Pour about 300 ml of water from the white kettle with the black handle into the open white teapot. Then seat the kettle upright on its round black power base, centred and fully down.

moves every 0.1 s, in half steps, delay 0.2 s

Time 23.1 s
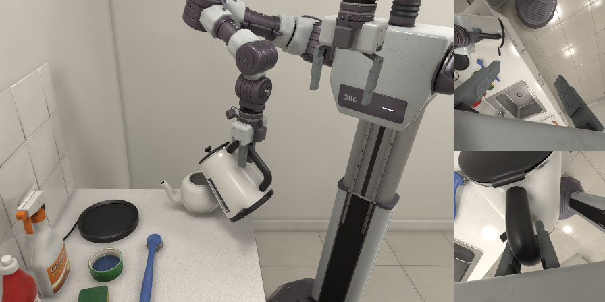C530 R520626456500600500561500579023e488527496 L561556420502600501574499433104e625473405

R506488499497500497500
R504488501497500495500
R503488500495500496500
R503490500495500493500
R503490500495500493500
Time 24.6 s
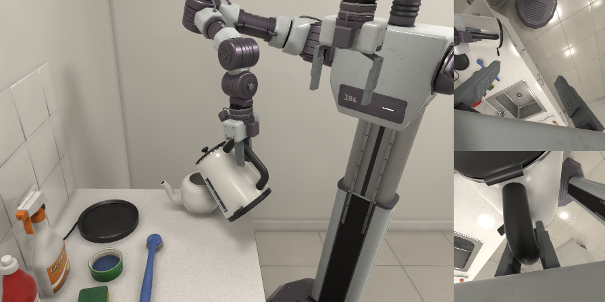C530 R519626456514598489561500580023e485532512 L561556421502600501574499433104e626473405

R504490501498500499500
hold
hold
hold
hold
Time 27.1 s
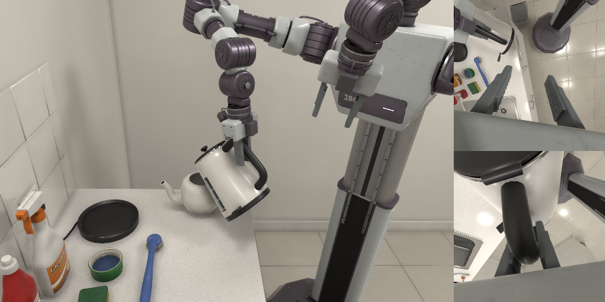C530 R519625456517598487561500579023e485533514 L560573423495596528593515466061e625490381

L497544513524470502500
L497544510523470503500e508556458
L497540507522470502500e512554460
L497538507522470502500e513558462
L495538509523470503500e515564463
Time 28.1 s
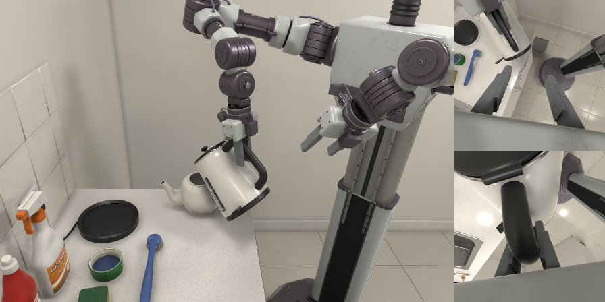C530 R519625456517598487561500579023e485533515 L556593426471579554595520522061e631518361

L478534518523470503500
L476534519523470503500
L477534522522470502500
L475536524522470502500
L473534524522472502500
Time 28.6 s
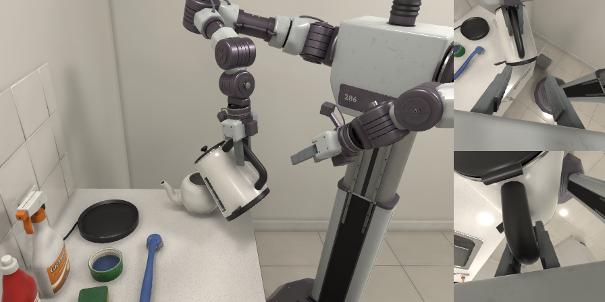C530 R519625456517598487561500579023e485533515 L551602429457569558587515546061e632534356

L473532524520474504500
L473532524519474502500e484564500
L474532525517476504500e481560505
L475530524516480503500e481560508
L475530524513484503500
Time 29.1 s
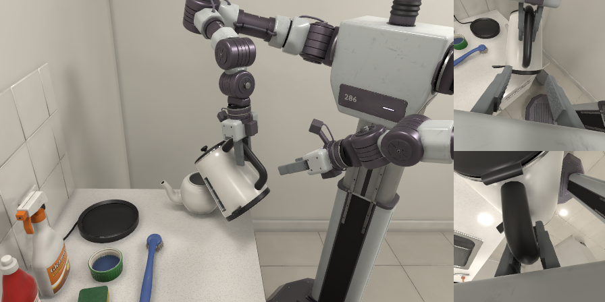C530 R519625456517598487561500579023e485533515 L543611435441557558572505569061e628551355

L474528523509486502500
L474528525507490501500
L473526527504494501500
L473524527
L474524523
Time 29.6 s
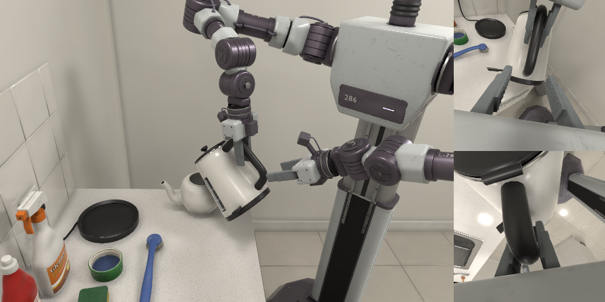C530 R519625456517598487561500579023e485533515 L536619440433551554562498578061e622564358

L475522521
L478518521
L479516519
L483514517
L486512517
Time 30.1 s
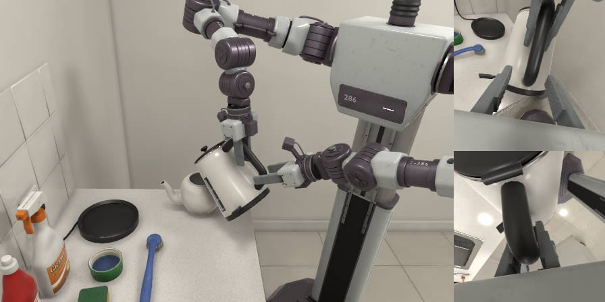C530 R519625456517598487561500579023e485533514 L528625446433550554562498579061e614571362

L490508512
L494504508
hold
L502500501
hold
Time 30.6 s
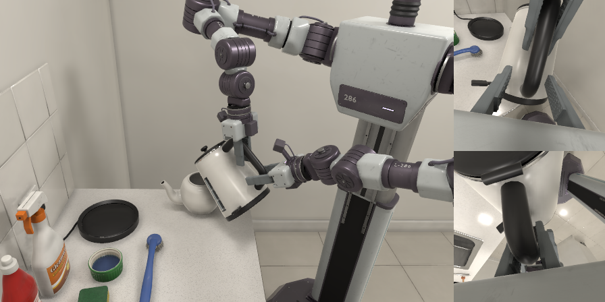C530 R519625456517598487561500579023e485533514 L524628449433550554562498579061e610574365

hold
hold
hold
hold
L509496502
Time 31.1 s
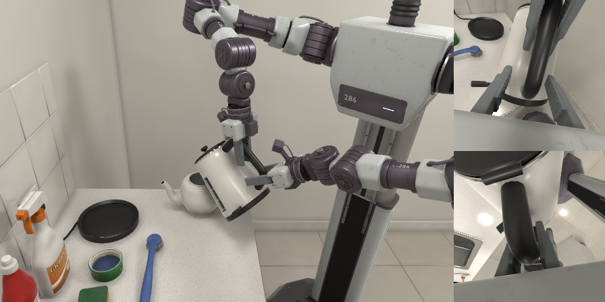C530 R519625456517598487561500579023e485533514 L524629449432550554562498579061e610574365

hold
L509496502
L506496499
hold
hold
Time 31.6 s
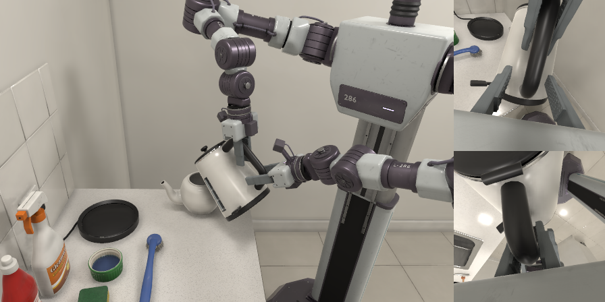C530 R519625456517598487561500579023e485533514 L524628449432550554562498579061e610574365

L500500503e492496504
L498500506e488496506
L497500510
L497502510
hold
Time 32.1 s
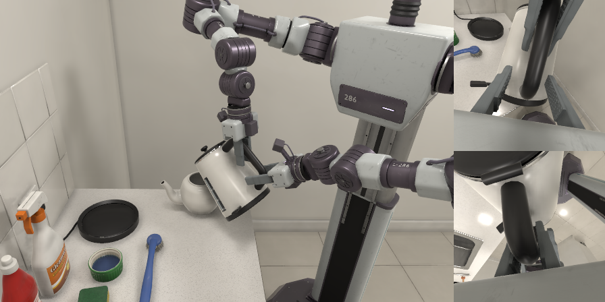C530 R519625456517598487561500579023e485533514 L524628450432550554561498579061e609573365

hold
hold
hold
hold
L504498501500500500460
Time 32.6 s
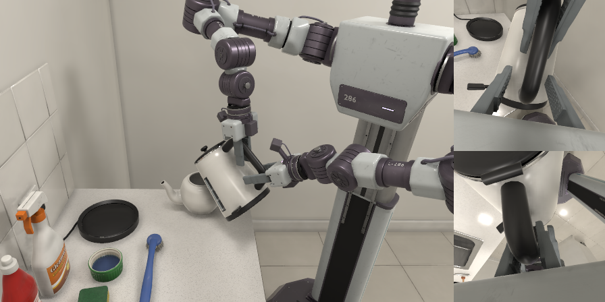C530 R519625456517598487561500579023e485533514 L523629451432550554562498579061e608574366

L504498501500500500460
L504498501500500500460
L504498501500500500460
L504498501500500500460
L504498501500500500464
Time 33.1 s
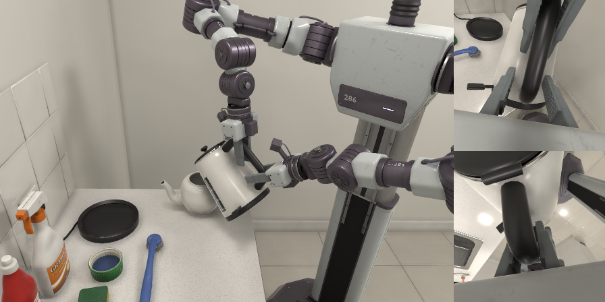C530 R519625456517598487561500579023e485533514 L523629451433550554562498579045e608574366

hold
hold
hold
hold
hold
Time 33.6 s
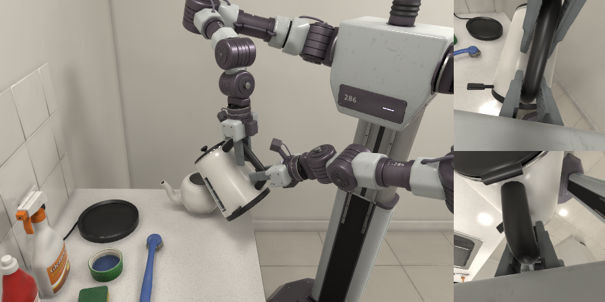C530 R519625456517598487561500579023e485533514 L523629451433550554562497579023e607574366

hold
L506496499
R503490500
R503490500500500500500 L508494499498500499500
R503488500498500499500 L508494499
R503488500497500497500 L508494499497500497500
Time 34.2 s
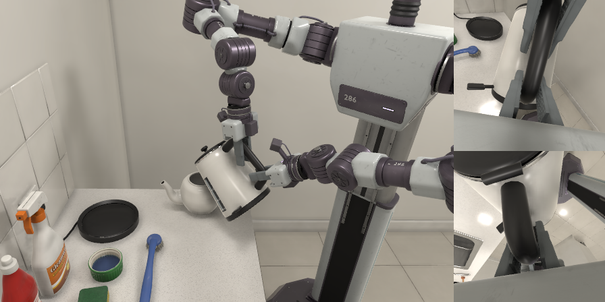C530 R519625456517598487561500579023e485533514 L523629451433550554561497579023e607573366

R503488500497500497500 L508494499497500497500
R504488498497500497500 L510494498495500496500
R506488499495500496500 L510494498497500495500
R505488497497502495500 L510494498497500495500
R506488499497502495500 L510494498497500495500
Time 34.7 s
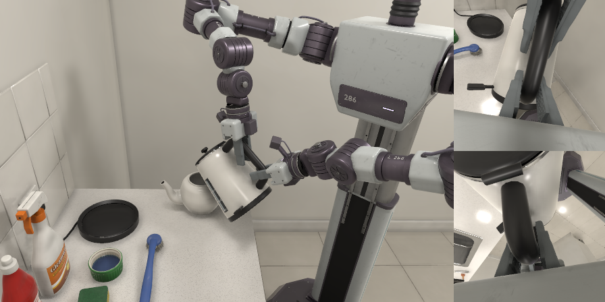C530 R519625455520597485560500580023e485534517 L523628450434554552561498579023e606570366

R504488498495502496500 L508492496495500496500
R504488498494500495500 L508492496494500495500
R504490498497500495500 L510492498495500493500
R504490498497500495500 L508494499497500495500
R503490500495502496500 L508494499495502496500
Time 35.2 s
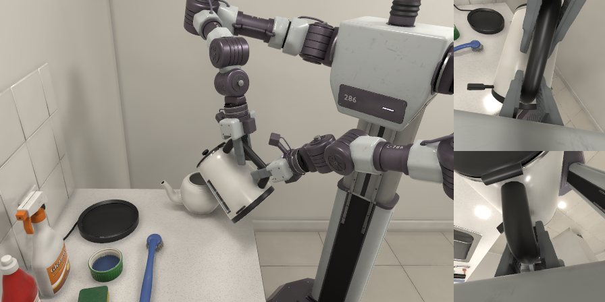C530 R520624455524595481561500580023e485535521 L524627450437559550561498579023e604565366

R504488498495502496500 L507494498495502496500
L508492499
R504488501498500499500 L508494499498500499500
R504490501498500499500 L508494499498500499500
L507496501498500499500
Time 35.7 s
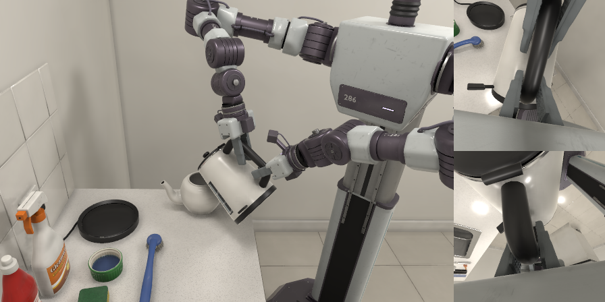C530 R520624454529593478561500579023e485537524 L524626449440563549561497579023e601560367

hold
hold
L506496499
L506496499
hold
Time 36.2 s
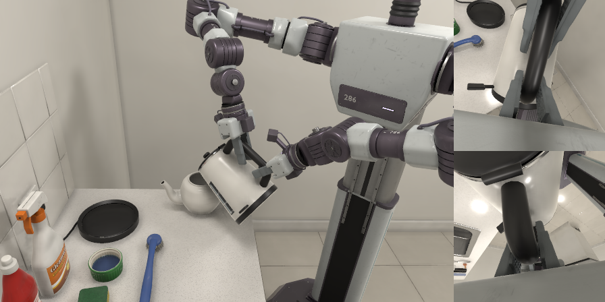C530 R521623454530593478561500580023e485537525 L525626449440564548561497579023e601559367

hold
hold
hold
hold
R502490501500500500500 L504496501
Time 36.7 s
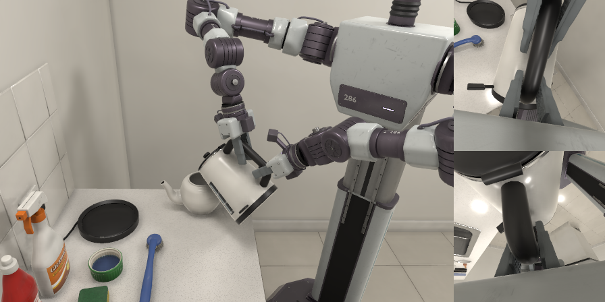C530 R521623454530593478561500580023e485537525 L525626449440564548561497579023e601559367

R502490501498500499500 L504494501498500499500
R500488503 L503494503
R500488503498502499500 L503492503497500497500
R499488504498502499500 L505492504
L506492502
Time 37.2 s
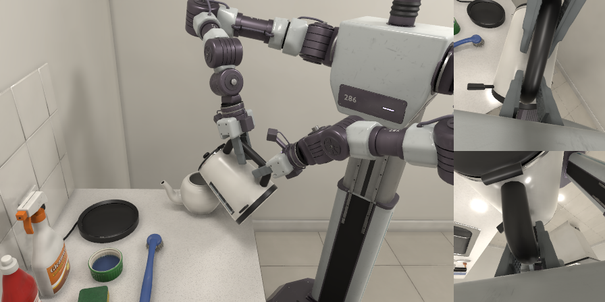C530 R520623454531592477560500580023e485538526 L524626449441565548561497579023e600558368

R500490503498500499500 L505494504498500499500
R500488503 L504494501
R500488503498502499500 L504494501498500499500
L504494501498502499500
R500490503498500499500 L506494502497500497500
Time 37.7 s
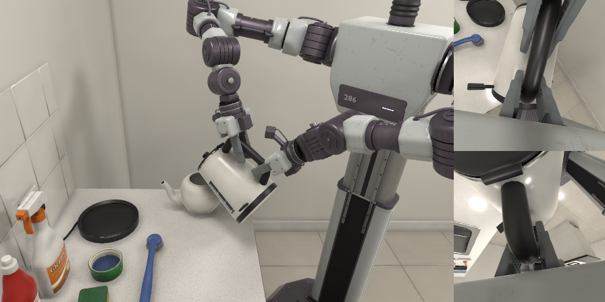C530 R520622455533591476560499580023e485538528 L524625450442567547561497579023e598556369

R500488503498500499500 L504494501
R500488503498500499500 L504494501
L504494501498500499500
R502488501498500499500 L504494501497500497500
R502488501 L504492501
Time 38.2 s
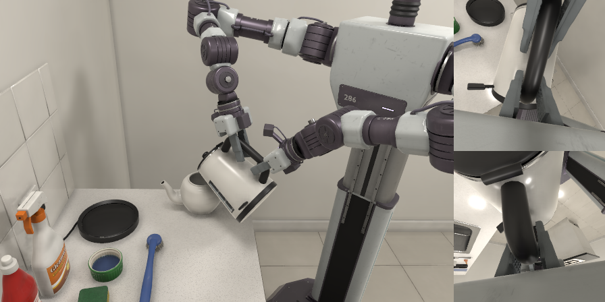C530 R519622455534591475561500580023e486539530 L523624450443568546561497579023e597554370

hold
R503490503500502500500
R503492503
hold
hold
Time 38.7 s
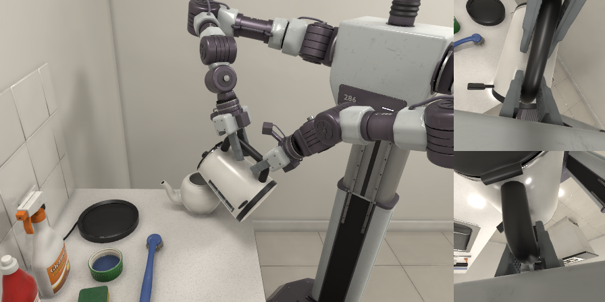C530 R519621456535590474560500580023e486539531 L523623450444569545561497579023e596552370

hold
hold
hold
hold
hold
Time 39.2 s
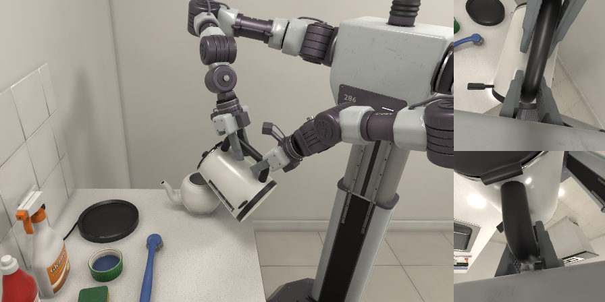C530 R519621456535590474561500579023e486539531 L523623450444569545561497579023e596552371

hold
R502492501500500500500 L506496499
R502490501498500499500 L506494499498500499500
hold
R500488503 L506494499497500497500
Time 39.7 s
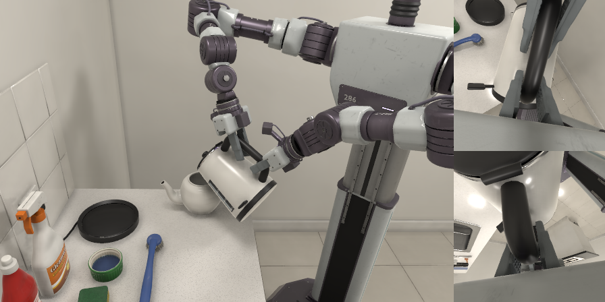C530 R519621456535590474561500580023e486539531 L523623450444570545561497579023e596552371

R500488503498500499500 L504494501
R499488502 L504492498
R499490502498500499500 L504492498498500499500
R499490502498502499500 L506492499498500499500
R500490503498502499500 L506492499497500497500
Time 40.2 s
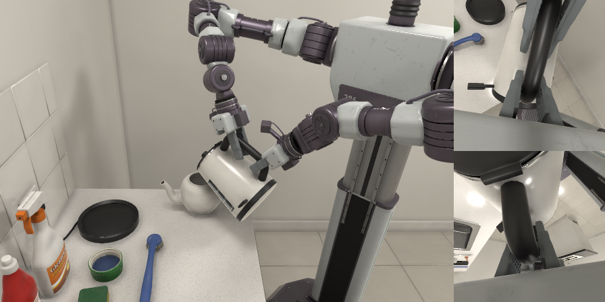C530 R519620456537589473560500580023e486539533 L523623450445571544561497579023e594550372

R500490503498502499500
R500488503 L504492501498500499500
R500490503498500499500 L504492501498500499500
R499488502 L504492498
R499490502498500499500 L504492498498500499500
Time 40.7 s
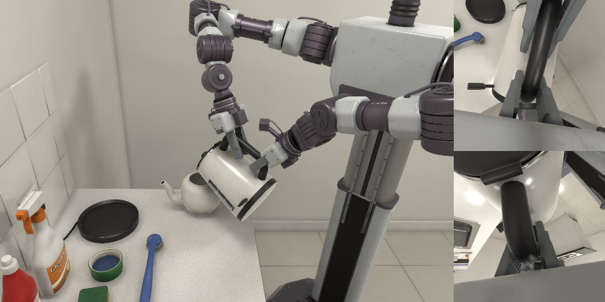C530 R518620456538588471561500580023e487540534 L522622451447573543561497579023e593548373

R500490503 L504492501498500499500
R500490503498502499500 L506492499
L507492501498500499500
hold
hold
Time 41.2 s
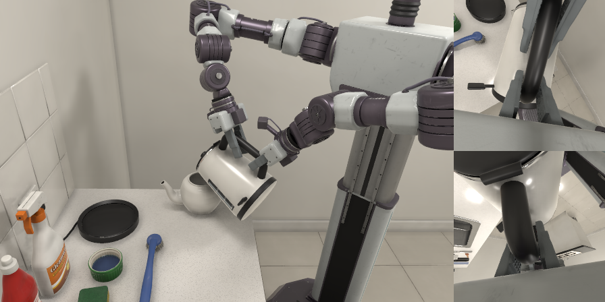C530 R518619456539587470560500580023e487540536 L522621451448574542561497579023e592546374

hold
hold
hold
hold
hold
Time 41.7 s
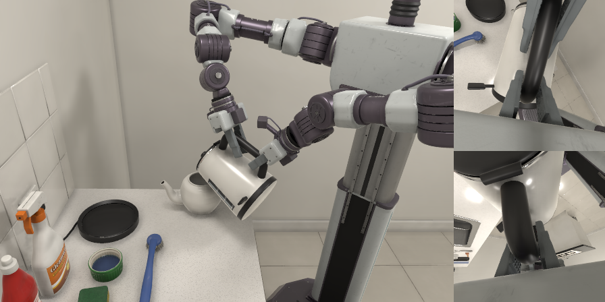C530 R518619456540587470561500580023e487540536 L522621451448574542561497579023e592546374

hold
hold
hold
R499492502500500500500 L504494501
L504492501498500499500
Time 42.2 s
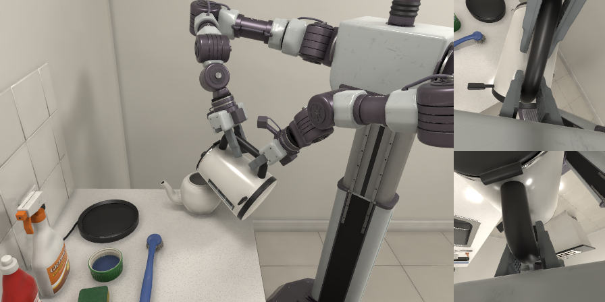C530 R518619456540587470561500580023e487540536 L522621451448574542561497579023e592546374

R499490504498502499500 L503492503
R499490504498502499500 L503492503498502499500
L503492503498500499500
R500490503498500499500 L504492501497500497500
R500490503498500499500 L504492501
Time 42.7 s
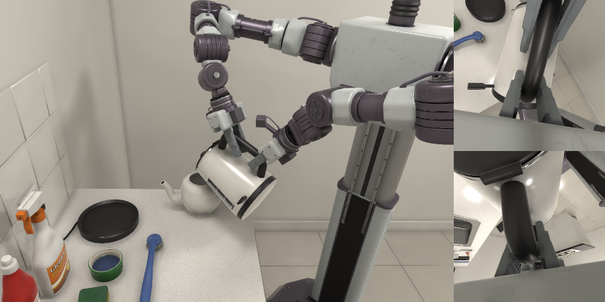C530 R517618456541586469561500579023e487541537 L521621451449575542561497579023e591545375

R502488504 L504492501
R502488504498500499500 L504492501498500499500
R502488504 L504492501497500497500
R500490503498500499500 L503492500
R499490504498502499500 L503492500497500497500
